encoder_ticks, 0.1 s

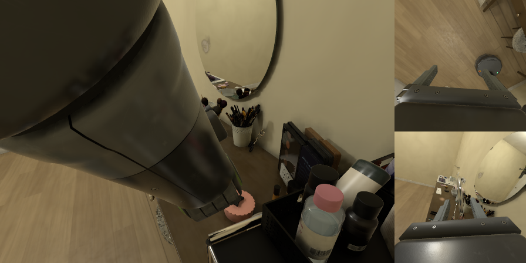R joints -60 86 101 -138 -61 -4, 315 -493 311, 86 51 -4, 48 -77 41, 49. L joints -45 144 41 -22 91 143, 470 640 566, 0 0 -100, 0 -100 0, 110. Torso joints 804. Camera -22 -661 484, 80 33 -49, 33 -94 -9
1370,3022,3198,476,1355,2002,49,1531,3682,2518,1801,3080,3679,110,804

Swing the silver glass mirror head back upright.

1413,2999,3206,452,1397,2026,46,1532,3682,2518,1801,3080,3679,110,804
